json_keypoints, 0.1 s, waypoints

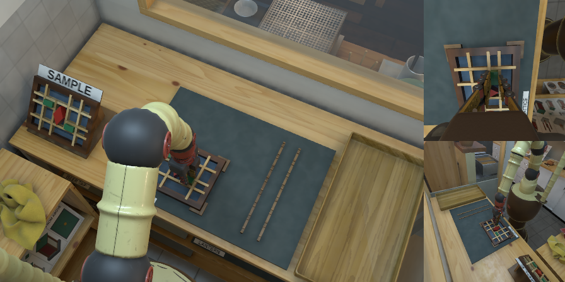R 440 203 63, 1 0 -100, -99 -16 -1, 18. Camera 77 -187 1352, 35 28 -89, 59 -81 -2
{"arm": {"points": [438.8, 203.1, 183.3, 458.7, 206.2, 63.5, 421.0, 200.0, 63.2]}}

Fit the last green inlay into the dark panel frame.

{"arm": {"points": [438.8, 203.0, 177.6, 450.1, 205.0, 57.7, 430.0, 201.7, 57.5]}}
